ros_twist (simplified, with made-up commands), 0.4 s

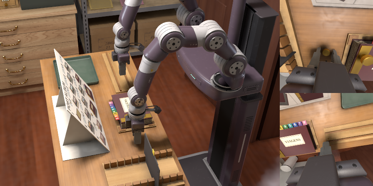R 396 -169 976, 0 0 -100, -6 -100 0, 0. L 437 170 883, 0 0 -100, -20 -98 0, 38. Base. Camera 842 1343 2129, -26 -73 -63, -95 32 2

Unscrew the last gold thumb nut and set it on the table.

right_twist: {linear: {x: 0.000, y: 0.000, z: 0.000}, angular: {x: 0.00, y: 0.00, z: 0.00}}
right_gripper: {position: 0.000}
left_twist: {linear: {x: 0.002, y: -0.002, z: 0.095}, angular: {x: 0.00, y: 0.00, z: -1.94}}
left_gripper: {position: 0.038}
cmd_vel: {linear: {x: 0.000, y: 0.000}, angular: {z: 0.000}}
